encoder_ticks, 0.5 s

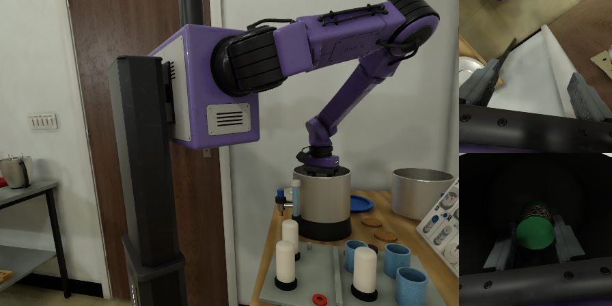R joints 107 27 45 115 73 59 -128, 397 -112 113, 0 0 -100, -25 97 0, 47. L joints 149 111 46 136 -35 -146 90, 326 385 312, 0 0 -100, 0 100 0, 94. Torso joints 845. Base. Camera -243 -652 398, 50 85 -17, 86 -51 -6
3263,2359,2555,3357,2876,2714,592,47,3741,3306,2572,3590,1649,392,3072,94,845,0,0,2048

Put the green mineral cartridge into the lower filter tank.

3262,2359,2554,3357,2874,2712,594,57,3741,3306,2572,3590,1649,392,3072,94,845,0,0,2048
